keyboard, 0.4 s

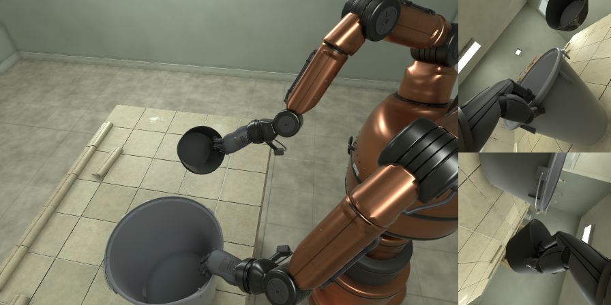R -48 645 638, -57 56 60, -74 -3 -67, 0, tips 13 34 105, 17 44 105, 2 42 104, -10 43 103. L -57 700 298, -33 93 17, 82 37 -43, 0, tips 13 -32 104, 18 -43 105, 4 -44 105, -10 -45 101. Camera 947, -2 73 68, 100 3 0

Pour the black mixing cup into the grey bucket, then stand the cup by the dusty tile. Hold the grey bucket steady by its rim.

R> d21 f31 w60 k12 e12 l5
